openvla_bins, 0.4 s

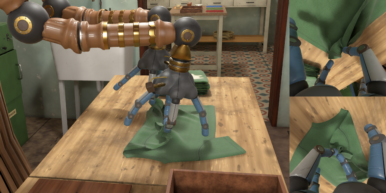R 65 88 1073, -16 91 37, -2 -38 92, 0, tips 0 -12 174, 116 0 177, 0 7 171, -116 0 177. L 35 -1 1331, -5 93 35, -23 33 -91, 51, tips 0 35 179, 146 0 158, 0 -35 179, -145 0 158. Camera 500, -3 -94 -34

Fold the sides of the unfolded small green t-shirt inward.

132 130 127 127 125 127 0 128 128 128 128 128 128 128 128 128 128 128 128 128 125 128 128 128 128 91 128 136 128 128 128 128 128 120 128 128 128 128
